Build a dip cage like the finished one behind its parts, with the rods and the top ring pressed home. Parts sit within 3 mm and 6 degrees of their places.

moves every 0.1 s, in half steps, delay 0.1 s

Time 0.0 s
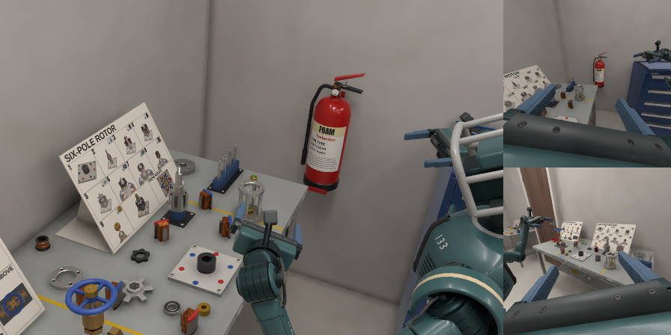C529 R628658582404506474473479594110e740689565 L522653477512507599595527487110e551715414

hold
R500496500 L500496500
R500484500e500484500 L500484500e500484500
R500470500e500468500 L500470500e502470499
R500460500e500460500 L500460500e500460500
R500450500e500456504 L500450500e496452500
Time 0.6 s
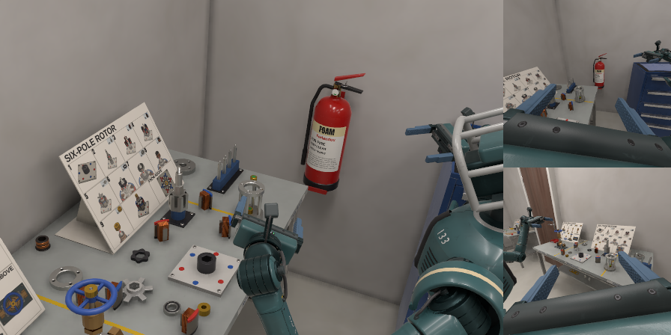C529 R628653582404506474473480594110e740685565 L522648477512507599595527487110e551711414

R500450500e500456504 L500452500e496454500
R500462500e500462500 L500462500e500462500
R500462500e500462500 L500462500e500462500
R500464500e500464500 L500462500e500464500
R500466500e500464500 L500464500e500464500
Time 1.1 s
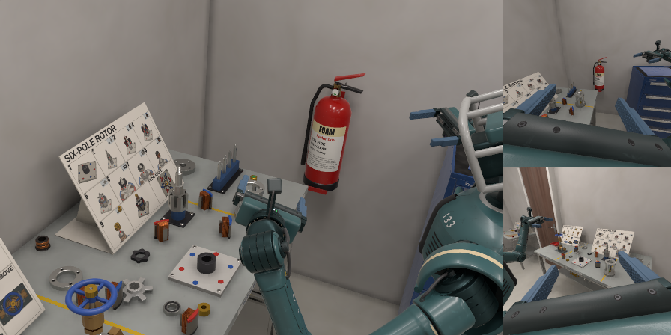C529 R628639582404506474473480594110e740672566 L522634478512507599595527487110e550697414

R500466500e499466498 L500466500e502466499
R500462500e500462500 L500462500e502462499
R500460500e500460500 L500460500e500460500
R500464500e501462497 L500466500e503464501
R500476500e501468493 L500476500e507472501
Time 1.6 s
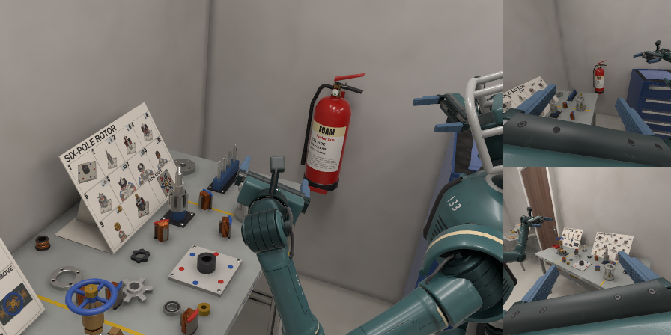C529 R628629582404506474473480594110e740661566 L522624478512507599595527487110e550687414

R500490500
L500498500
hold
R500498500
hold
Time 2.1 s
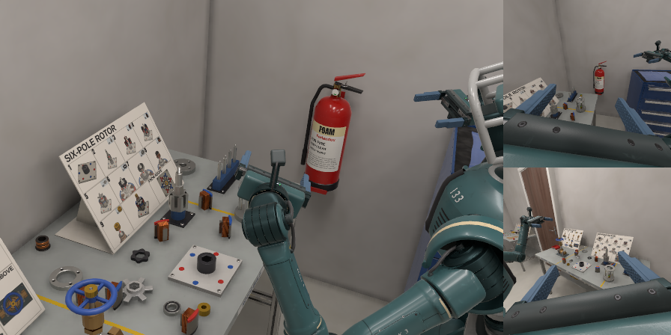C529 R628628582404506474474479594110e740659565 L522623478512507599595527487110e551685414

hold
L500500500 B505500506
B515501517
B527502530
B538503542
B546504552
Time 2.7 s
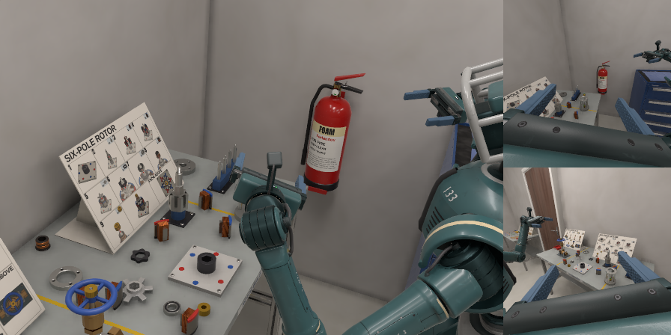C529 R614628583405506468467479592110e723659577 L516622472505507600596527493110e547685410

B553505561
B559506568
B563507572
B564507573
B564507573
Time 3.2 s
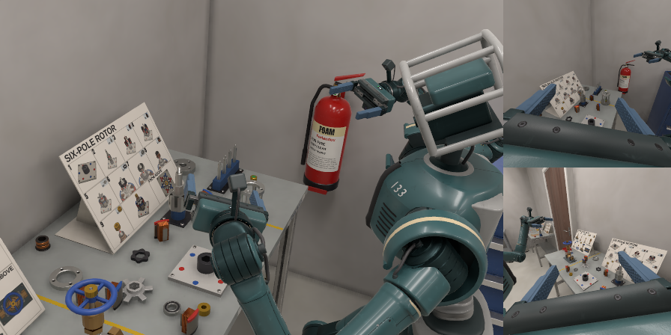C529 R560628581417506445445480581110e665659602 L492623449480507598595527517110e539685396

B561507570
B555506564
B549505557
B541504547
B532502536
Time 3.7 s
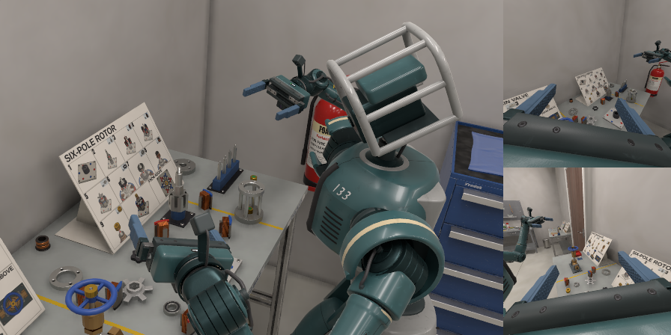C529 R509628565433507426427480565110e609659611 L476623420457507590588527540110e534685381

B521501525
B510500512
hold
hold
hold
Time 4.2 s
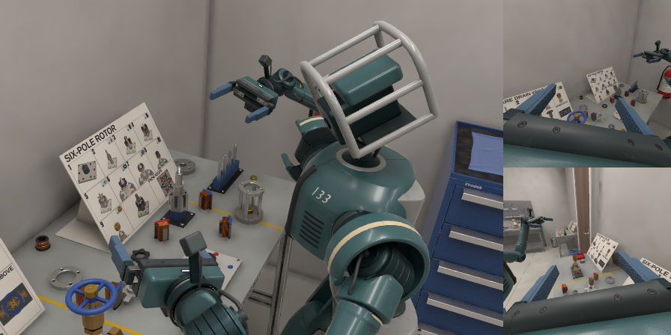C529 R497628559437506422423480560110e597659612 L473623412451507587585527546110e534685378

hold
hold
E490501
E466503
E433506
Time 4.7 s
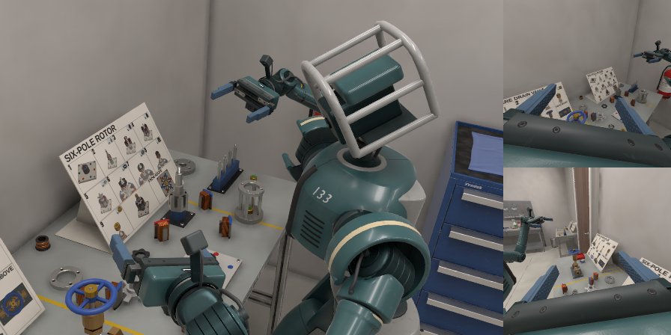C529 R497628559437506422423479560110e597659612 L473623412451507587585527546110e534685378

E401509
E376512
E362513
E358513
E368512
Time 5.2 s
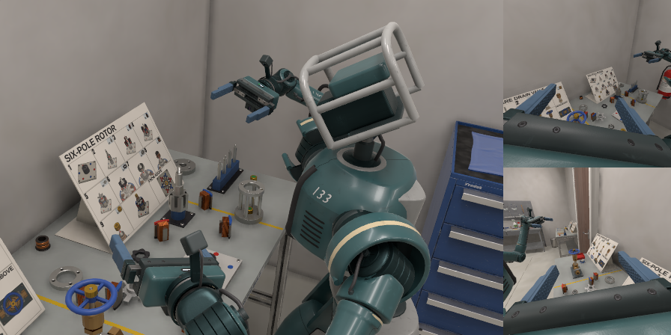C529 R497628559437506422423480560110e597659612 L473623412451507587585527546110e534685378

E390510
E423507
hold
hold
hold
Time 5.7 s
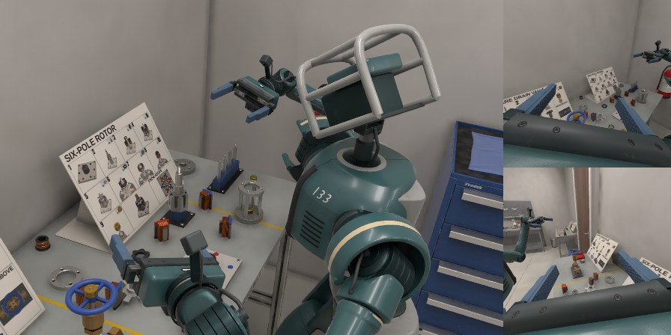C529 R497628559437506422423480560110e597659612 L473623412451507587585527546110e534685378

hold
hold
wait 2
R499492512500502497460
R496486528498508496460
R495488552497514490460
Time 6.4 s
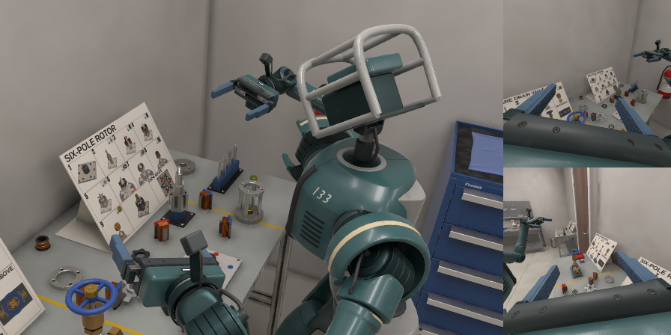C529 R497626562435507424424481563098e598658612 L473623412451507587585527546110e534685378

R495492578496522486460
R499504586494526482461
R502518585494528482500e530494475
R502526578495530481500e526508477
R504532572493530479500e522518479
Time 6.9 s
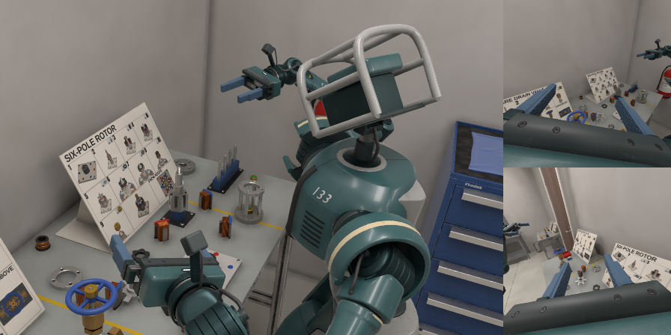C529 R497628584420515441440496580053e606656606 L473623412451507587585527546110e534685378

R506534566492530481500e515522481
R506534563495530481500e504538488
R506536561495528481500e491554495
R505538558493530479500e484558498
R508538555493530479500e481554498
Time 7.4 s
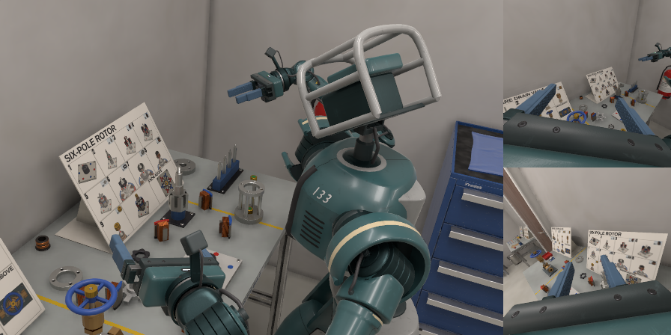C529 R499639601411528464466512593050e605668603 L473623412451507587585527546110e534685378

R508538552495530481500e481544498
R509540550495530481500e482538496
R510540549493530479500e484530498
R510540549493530479500e486526499
R510540546495528481500e484522500
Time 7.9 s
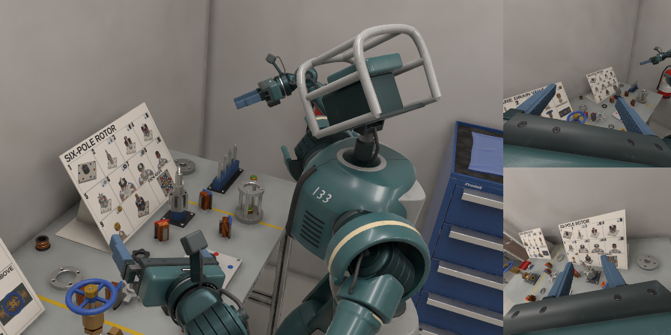C529 R501650615410543487496522598050e601678602 L473623412451507587585527546110e534685378

R510542546495528481500e487518500
R511542544493528479500e492510501
R514542544493530479500e493508499
R515544542495530481500e496506499
R515546540495530481500e498502499
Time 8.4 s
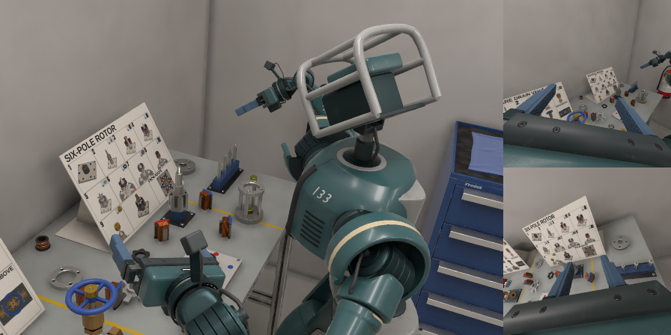C529 R505662628419559508528526593050e598682602 L473623412451507587585527546110e534685378

R515546540493530479500e500496503
R515548540493528479500e503492502
R517548539495528481500e506488502
R519550538495530481500e509484502
R517552536493530479500e506484505
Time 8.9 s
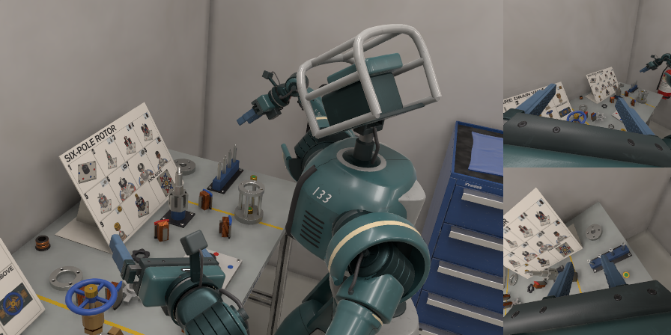C529 R509675639436573524557523579050e599680602 L473623412451507587585527546110e534685378

R517554536493530479500e502484507
R518554535495528481500e502486507
R521558532495528481500e502486507
R521562529493530479500e498488509
R521566525495530481500e497492508
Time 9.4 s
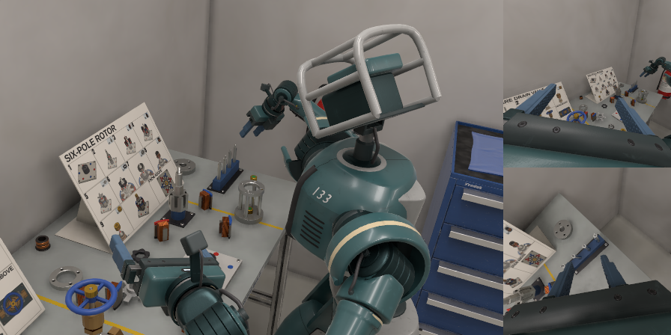C529 R514691648460585533580515558050e599676604 L473623412451507587585527546110e534685378

R524574521495530481500e495496506
R524580511495528481500e499488507
R523584500494526482500e499482507
R519572489494522485500e503474510
R515556481496516489500e506462512
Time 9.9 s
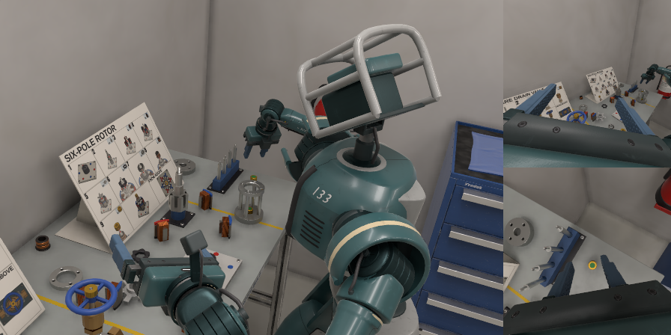C529 R520713650484592535594502535050e599672606 L473623412451507587585527546110e534685378

R510540485499510494500e505468509
R502524494e503480505
R501512498
hold
hold
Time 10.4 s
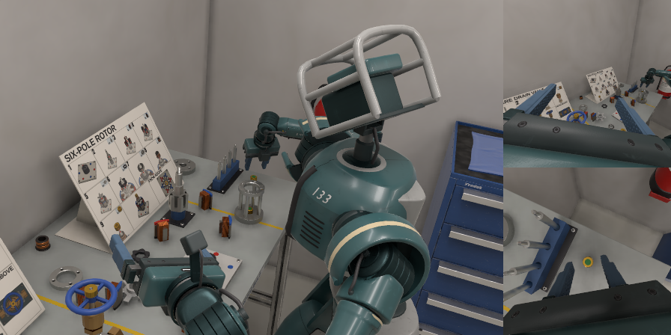C529 R521719648488593536595500531050e600667608 L473623412451507587585527546110e533685378

hold
R500500500498500499500
hold
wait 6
R500508500500500500492
R500520500e500490503
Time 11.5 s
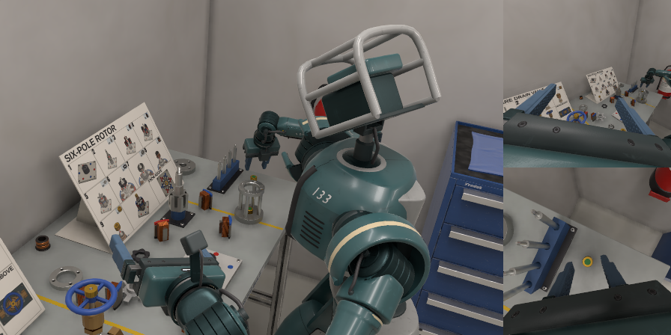C529 R521719648489593535595500531050e600667608 L473623412451507587585527546110e534685378

R500534500e499478507
R500542500500498500500e501474508
R500536500e495480509
R500524500e494486508
R500512500e500492503
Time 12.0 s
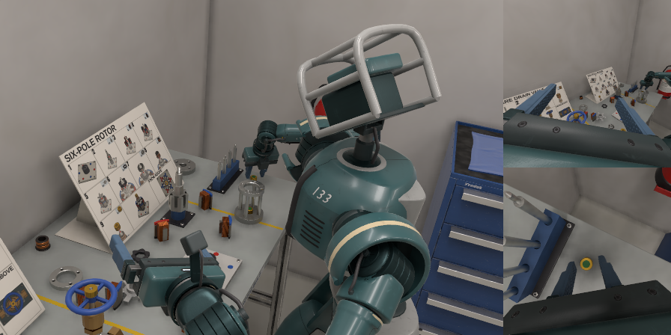C529 R521729648489593535595500532042e599662610 L473623412451507587585527546110e534685378

Re500500500
hold
R500500500500500500460
R500500500500500500460e500490503
R500500500500500500461e499486504
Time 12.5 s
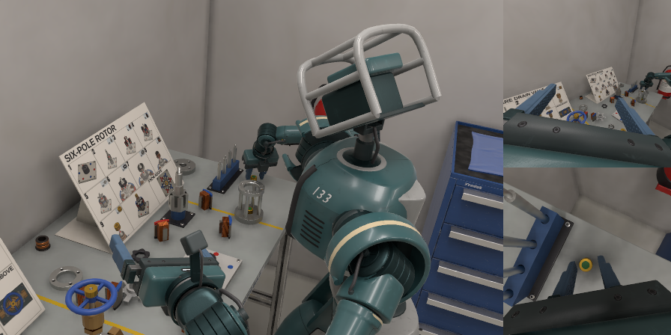C529 R521730648488593535595500532030e599661610 L473623412451507587585527546110e534685378

Re499486504
hold
hold
hold
hold
R500488500e500484503
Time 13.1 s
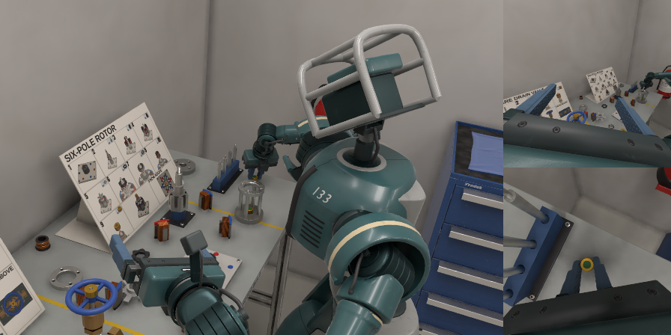C529 R521730648489593535595500532023e598659611 L473623412451507587585527546110e534685378

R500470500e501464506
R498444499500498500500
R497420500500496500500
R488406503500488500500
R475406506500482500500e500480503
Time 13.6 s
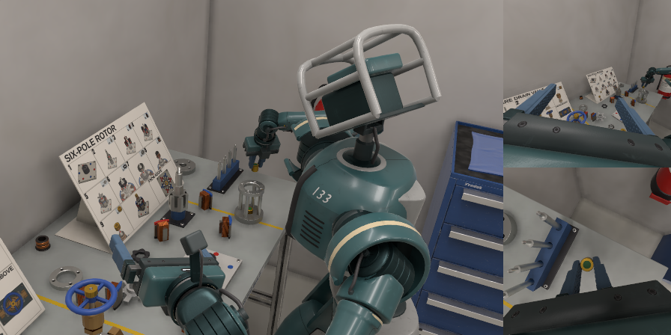C529 R520712648487593535593500536023e600650611 L473623412451507587585527546110e534685378

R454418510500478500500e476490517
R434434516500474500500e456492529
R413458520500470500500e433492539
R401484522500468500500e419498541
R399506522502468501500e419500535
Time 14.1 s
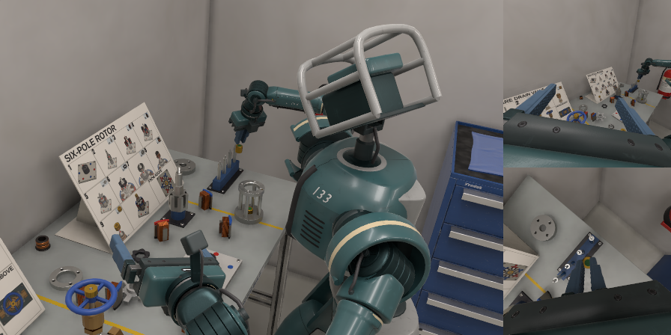C529 R501697653479593529581500559003e586648619 L473623412451507587585527546110e534685378

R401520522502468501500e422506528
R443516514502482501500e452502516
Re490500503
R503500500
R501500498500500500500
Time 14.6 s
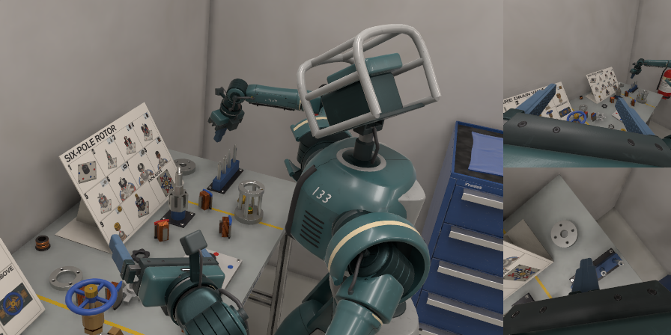C529 R487699656474593527571500570000e575648623 L473623412451507587585527546110e534685378

hold
hold
R506500492500500500540
R516500482500500500540
R530498468498502499540
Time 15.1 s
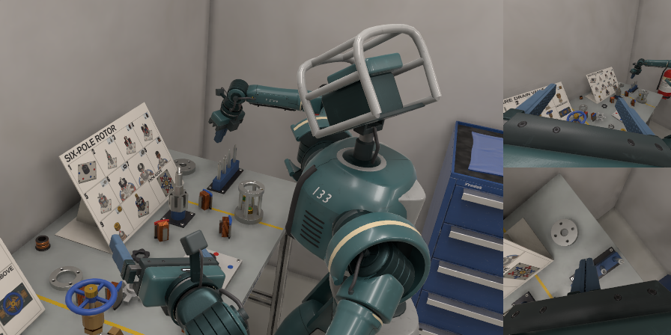C529 R489700654474593526571500570009e577648623 L473623412451507587585527546110e534685378

R542498454498504499540
R553498442498504499532e555500479
R562498434497504498500e558502475
R563498430495506496500e558500472
R563498430e556498468
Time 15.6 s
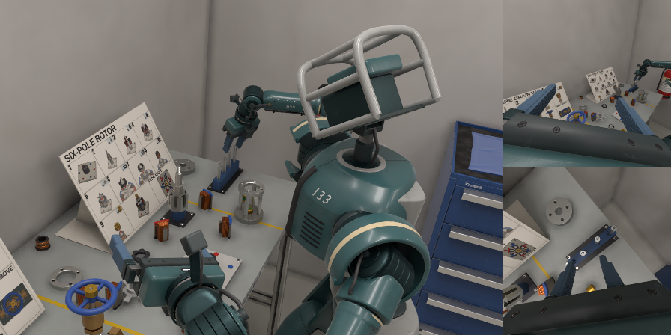C529 R504699637477594526574500567050e591648617 L473623412451507587585527546110e533685378

R557498438497504498500e550500468
R546498448497504498500e545500472
R531500464e529500479
R520500478
R510500490
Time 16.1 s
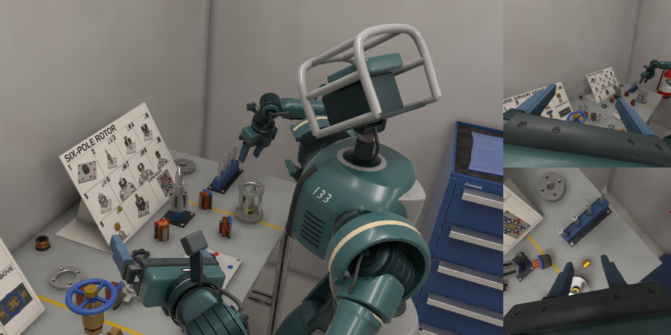C529 R515698625478594525576500566050e602647610 L473623412451507587585527546110e534685378

hold
hold
hold
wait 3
R497500500
hold
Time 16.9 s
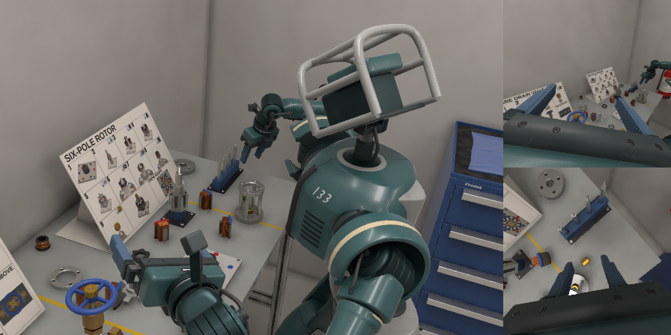C529 R515698625478594525576500566050e602647609 L473623412451507587585527546110e534685378

hold
hold
R500512497496510499496
R499524494491520498500
R501528496487526497500
R502528494485530496500
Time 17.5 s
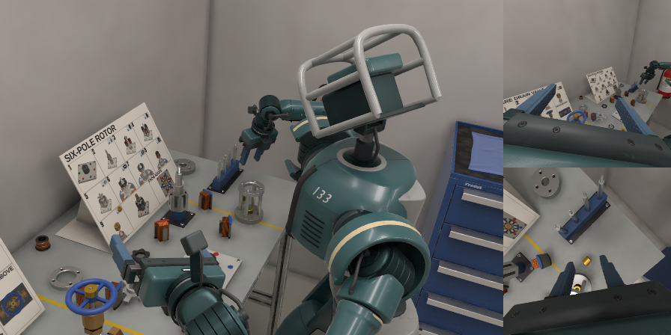C529 R515702624482596522582502557046e600648611 L473623412451507587585527546110e534685378

R501526493485532496500e483512512
R499524494485534496500
R499524494484534498500
R501524493484532498500
R501522493485532496500
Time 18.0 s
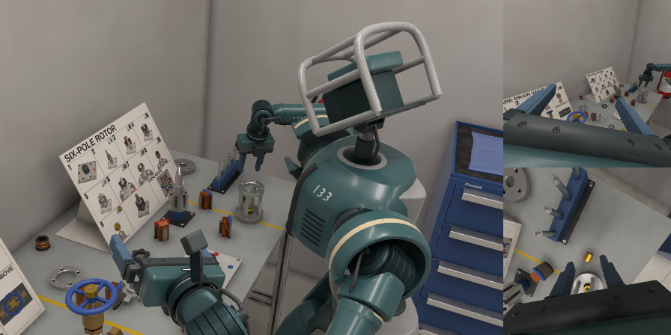C529 R515709622490599512596506528046e595650614 L473623412451507587585527546110e534685379

R501522493485532496500
R499522494484532498500
R499522494484532498500e492516504
R501522493485532496500
R499524492485532496500
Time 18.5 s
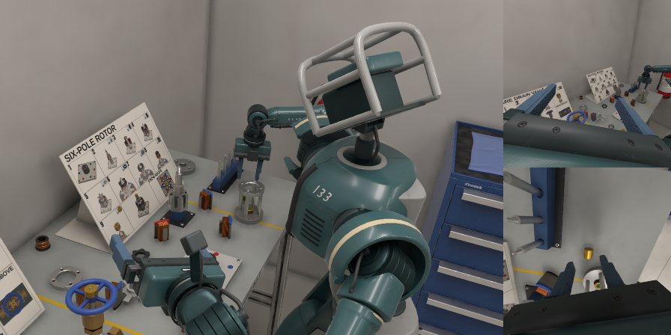C529 R515715621495600500600505500046e592651616 L473623412451507587585527546110e534685379

R498526493485532496500
R499528494487530497500
R499530494488522499500
R500526497493514499500
R498516499
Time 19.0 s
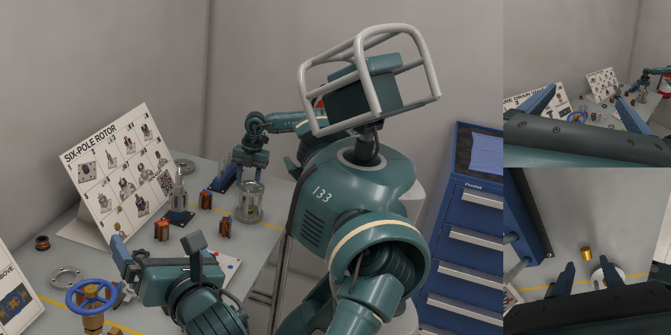C529 R515723619496599487596500471046e590653617 L473623412451507587585527546110e534685379

Re500506500
R500500500500500500500
hold
hold
hold
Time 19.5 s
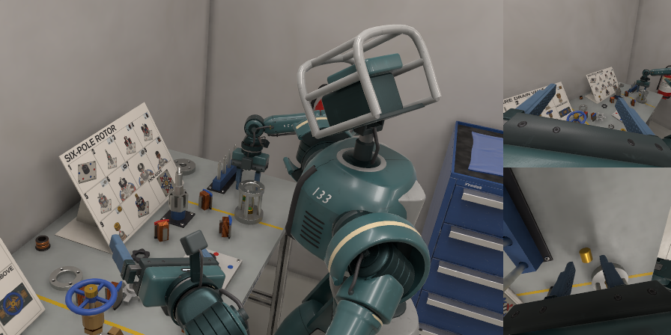C529 R514724619496599487595500469046e590654617 L473623412451507587585527546110e534685378

R500506500500500500496
R500514500
R500524500
R502532501
R502528501
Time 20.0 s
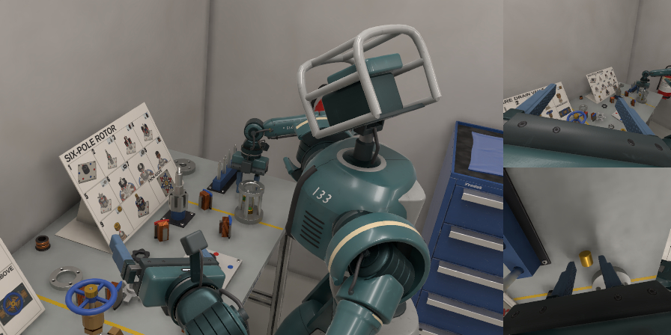C529 R515730619496599486595500469042e589654618 L473623412451507587585527546110e534685378

R500518500e500506500
R500508500e501508498
hold
hold
R500500500500500500460
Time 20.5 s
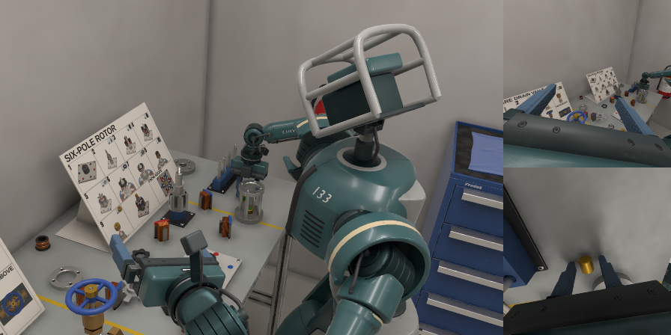C529 R515732619496599487595500469042e588655617 L473623412451507587585527546110e534685378

R500500500500500500460
R500500500500500500464
hold
hold
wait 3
R502490501
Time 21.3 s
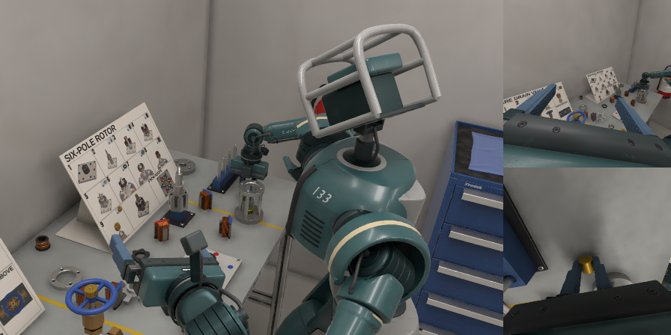C529 R515732619496599487595500469023e588655618 L473623412451507587585527546110e534685378

R505480504
R516478518500494500500
R530482534500488500500
R542490546500482500500e527496485
R549498554500478500500e524500486
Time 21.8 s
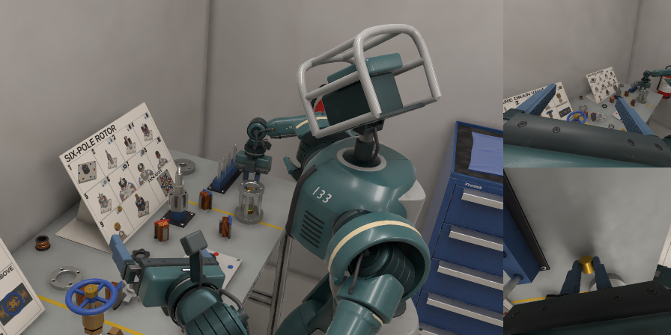C529 R519728624496599486597500475023e593654615 L473623412451507587585527546110e534685378

R553500559500476500500e524498486
R551500555500478500500e520498488
R542508546500482500500
R531516535501488498500
R518520519501494498500
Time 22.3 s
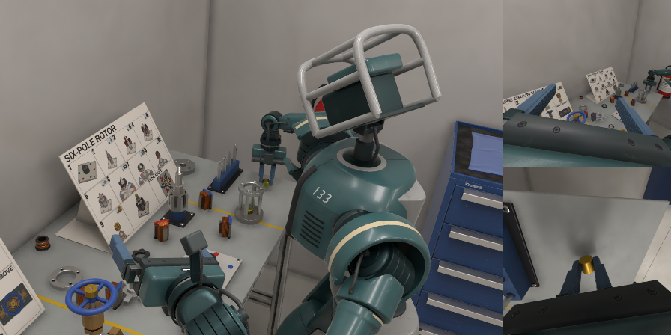C529 R532728637499599486600500494023e597654613 L473623412451507587585527546110e534685378

R505518507
R500512500
R500504500500500500519
hold
hold
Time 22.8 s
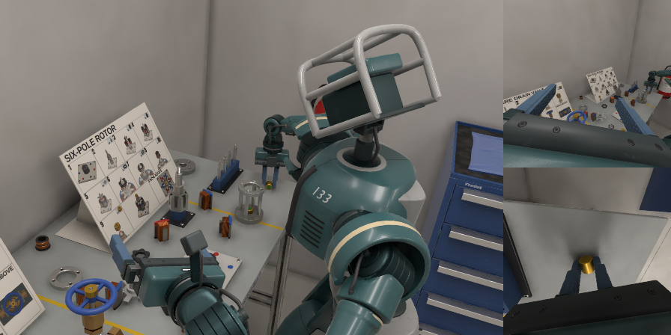C529 R534732640500599486600500496034e597654613 L473623412451507587585527546110e534685378

hold
hold
hold
R500500500503500500500
R500496500514500501500
R500492500526500500500
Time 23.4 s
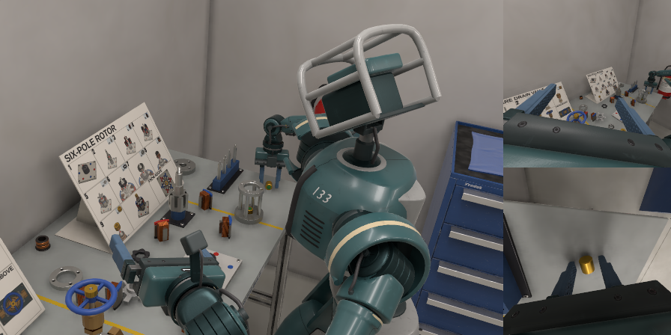C529 R534732640500600491600500496042e598653612 L473623413451507587585527546110e534685378

R500492500534500499500
R499494502537500498500e512464494
R499494502537500498500e503458500
R500492500537500498500e495456503
R500492500536500500500e492466504
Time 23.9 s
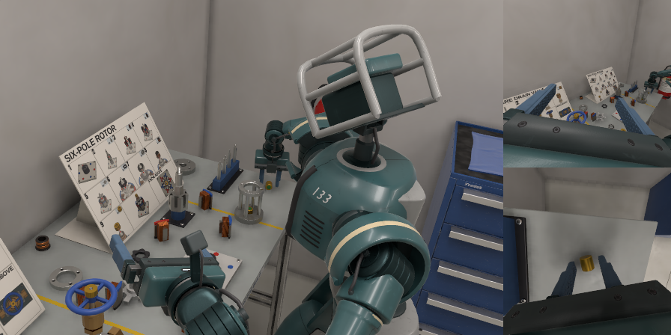C529 R534730640501597525600500496042e599644611 L473623412451507587585527546110e534685378

R500494500536500500500e487474507
R500494500537500498500e481484511
R499494502534500499500
R499492502531500499500
R499492502526498500500e480494512
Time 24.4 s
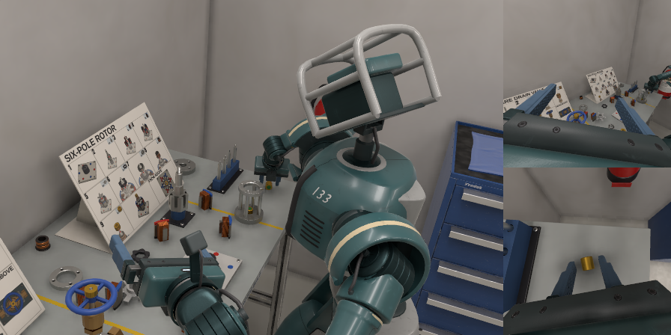C529 R534728640502583555600500496042e596641614 L473623412451507587585527546110e534685378

R500496500516500500500
hold
R500500500500500500500
hold
hold
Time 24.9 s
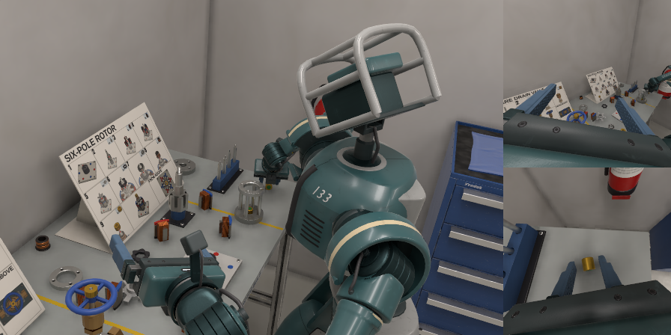C529 R534727640502580561600500496042e593640615 L473623412451507587585527546110e534685379

hold
R502508501
R503516502498500499500
R503520502
R500518500
R500510500
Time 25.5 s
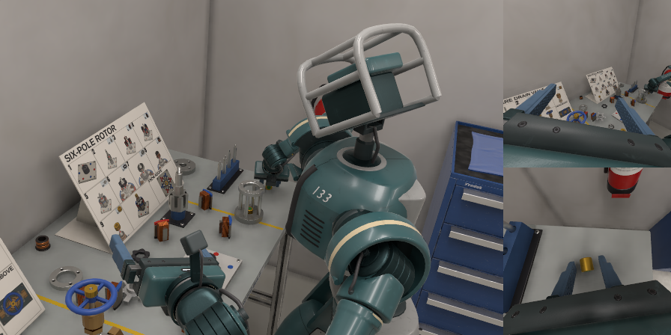C529 R535730641503580560600500496042e592641616 L473623412451507587585527546110e534685379

R500502500
hold
R500500500500500500460
R500500500500500500460
R500502500500500500463
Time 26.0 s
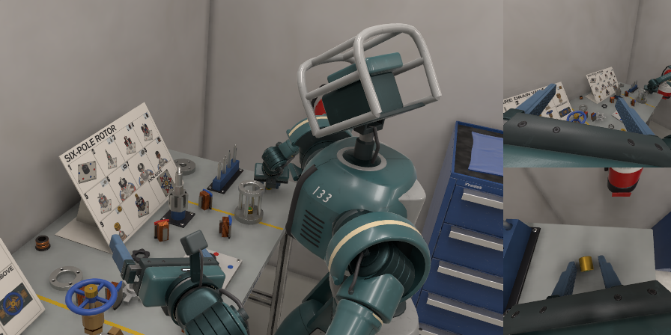C529 R534731640503580560600500496032e592641616 L473623412451507587585527546110e534685379

hold
hold
hold
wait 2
R500496500490500503500
R500492500482502504500
